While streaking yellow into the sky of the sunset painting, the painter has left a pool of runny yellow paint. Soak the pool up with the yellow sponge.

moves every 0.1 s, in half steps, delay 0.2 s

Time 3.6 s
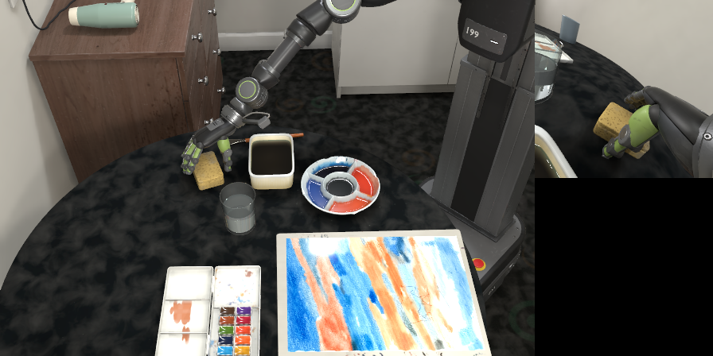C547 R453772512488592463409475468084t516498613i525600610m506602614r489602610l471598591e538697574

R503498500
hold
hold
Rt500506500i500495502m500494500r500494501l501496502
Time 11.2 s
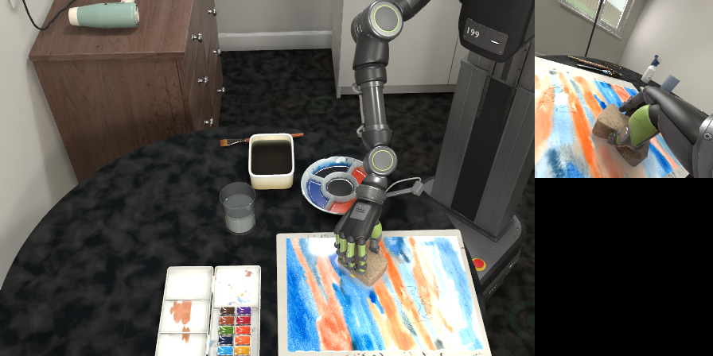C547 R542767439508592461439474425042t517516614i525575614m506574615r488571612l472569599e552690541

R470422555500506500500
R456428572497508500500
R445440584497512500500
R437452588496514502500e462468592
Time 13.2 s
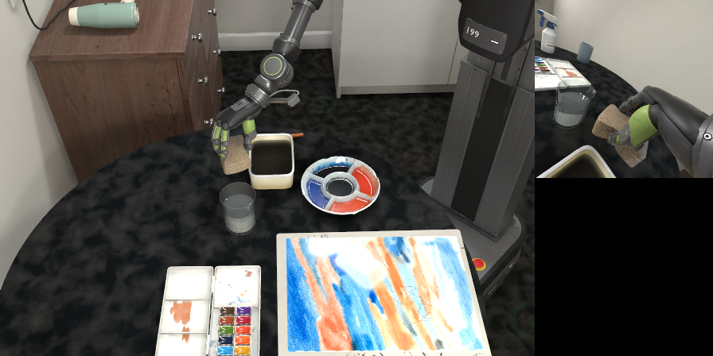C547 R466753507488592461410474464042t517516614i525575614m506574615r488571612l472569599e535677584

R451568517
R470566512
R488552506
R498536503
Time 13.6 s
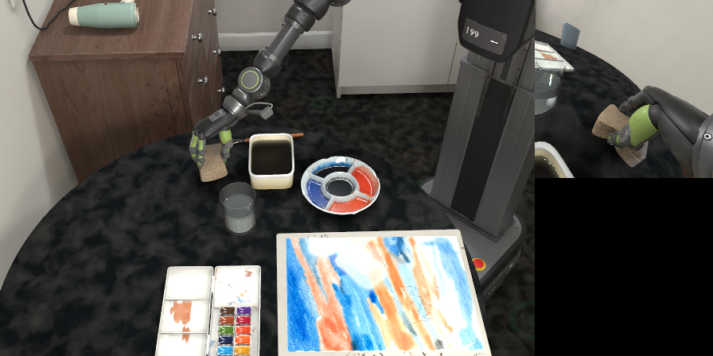C547 R454768511488592463409475467042t517516614i525575614m506574615r488571612l472569599e536691576

R503518500
hold
R503502500
hold
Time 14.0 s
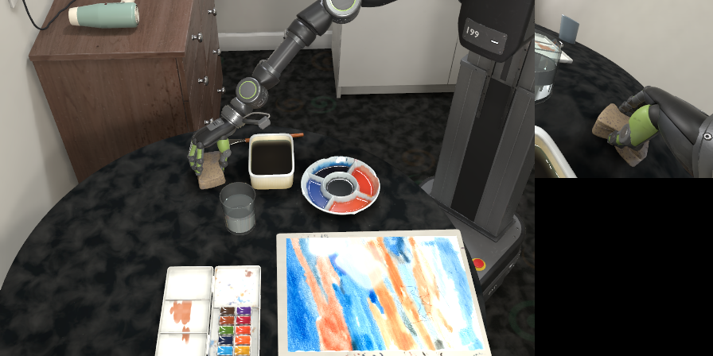C547 R454772512487592463409474468042t517516614i525575614m506574615r488571612l472569599e538697574

hold
Rt499506499i500502500m500499500r500501500l500502500
Rt499497500i500511499m500511501r500511502l499513498
Rt499487500i500520497m500522500r500523500l500518496
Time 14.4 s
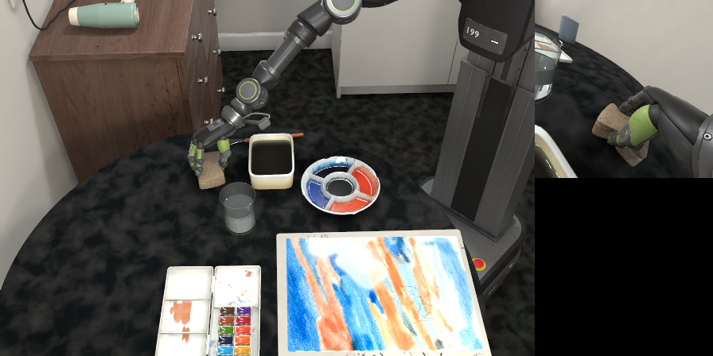C547 R453772512487592463409474468044t517515614i525577614m506575615r488573612l472571599e538697574

Rt500485499i500521496m500522499r500524498l500519494
Rt500487498i500519495m500517498l500513495
Rt500494499i500510497m500508499l499509496
Ri500504499r500503499
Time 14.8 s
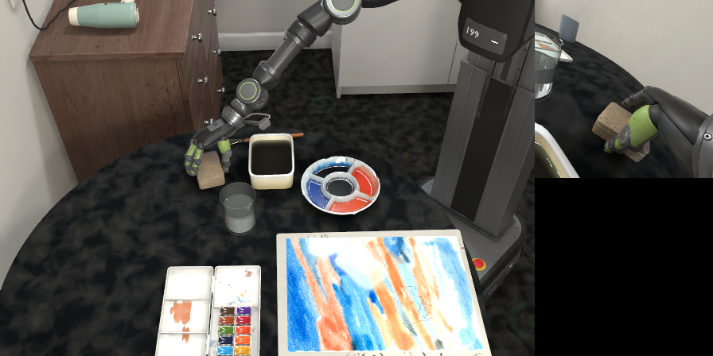C547 R453772512487592463409474468082t516500613i525597611m506599614r488598611l472592593e538697574

hold
R503486500
R503468500
R506444502
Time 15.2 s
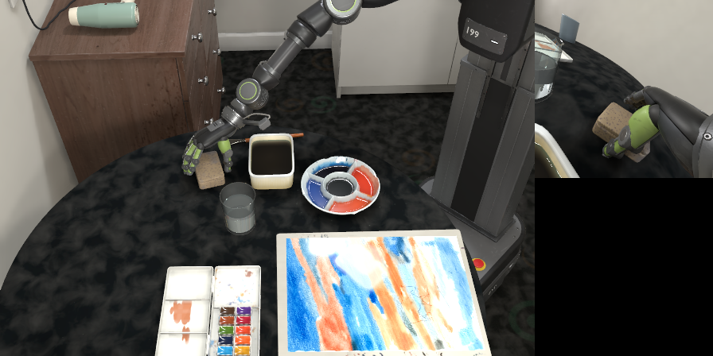C547 R454772511487592463409474468084t516499613i525599610m506601614r488600610l471595592e538697574

R512428504
R520418510
R529412515
R535414517
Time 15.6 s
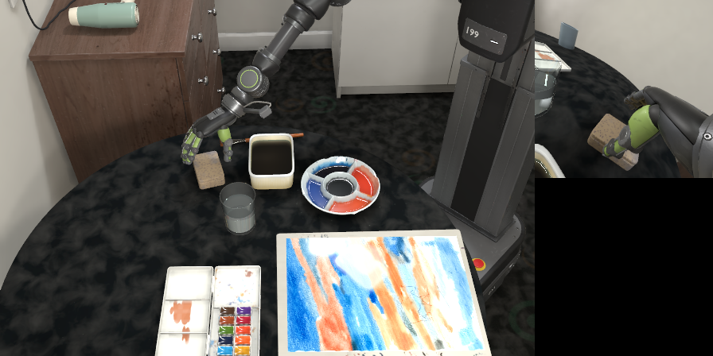C547 R456757513487592463409474468084t516499613i525599610m506601614r488600610l471595592e535683579

R538424520e511426544
R536438518
R533452516
R523468510
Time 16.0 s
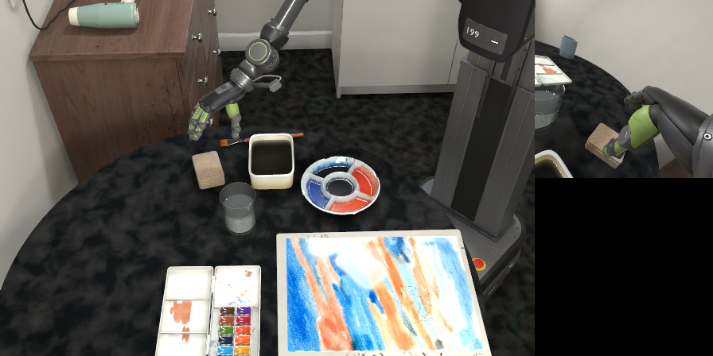C547 R463742516487592463409474468084t516499613i525599610m506601614r488600610l471595592e537668589

R512484504
R504496501
hold
hold
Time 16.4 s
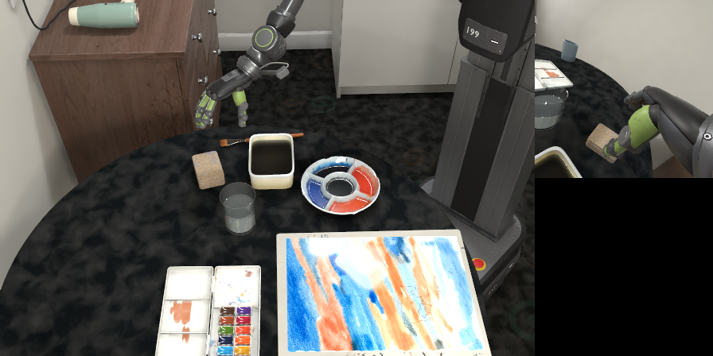C547 R465740517487592463409474468084t516499613i525599610m506601614r488600610l471595592e539663591

hold
hold
R504496498
R504494498
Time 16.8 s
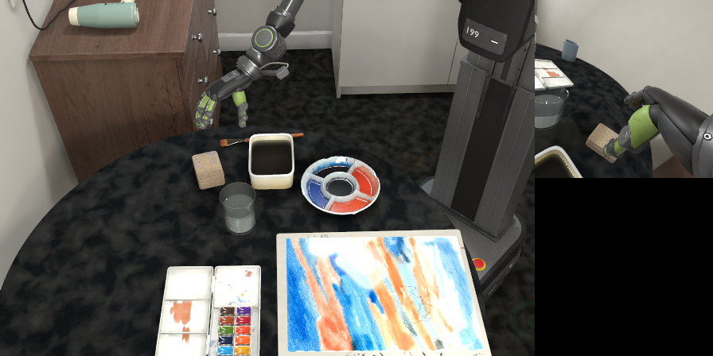C547 R465740517487592463409474468084t516499613i525599610m506601614r488600610l471595592e539663591

hold
hold
hold
hold
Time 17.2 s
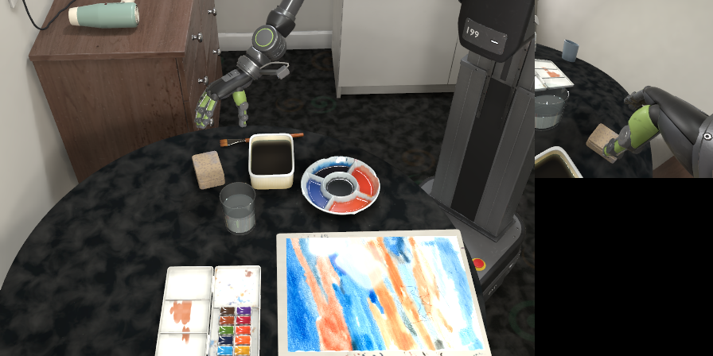C547 R465739517487592463409474468084t516499613i525599610m506601614r488600610l471595592e539663591

hold
hold
hold
hold
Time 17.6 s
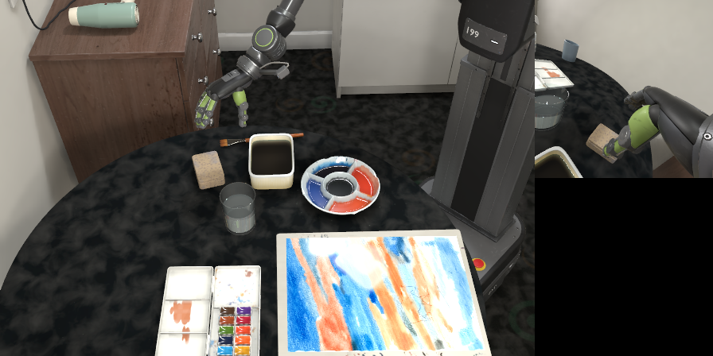C547 R465739517487592463409474468084t516499613i525599610m506601614r488600610l471595592e539663591

hold
hold
hold
hold
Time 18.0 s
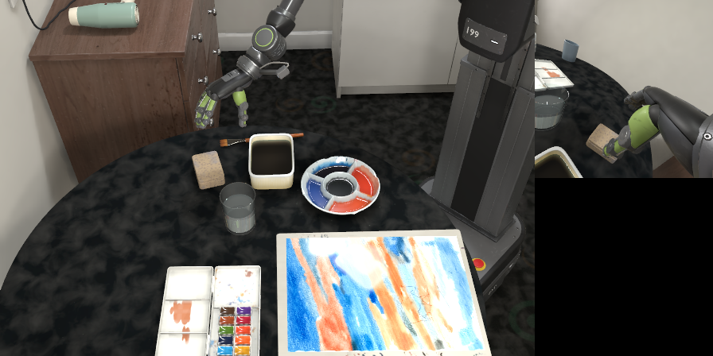C547 R465739517487592463409474468084t516499613i525599610m506601614r488600610l471595592e539663591

hold
hold
hold
hold
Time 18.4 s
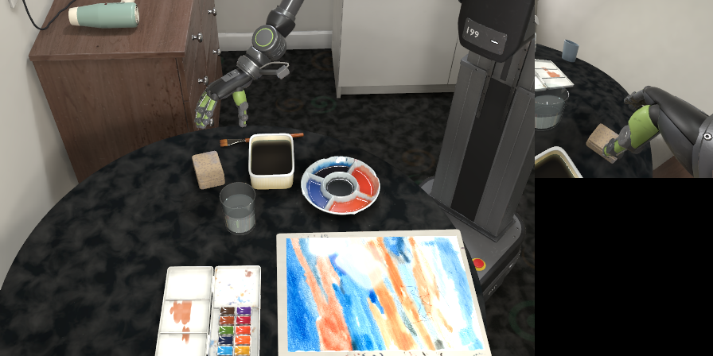C547 R465739517487592463409474468084t516499613i525599610m506601614r488600610l471595592e539663591

done
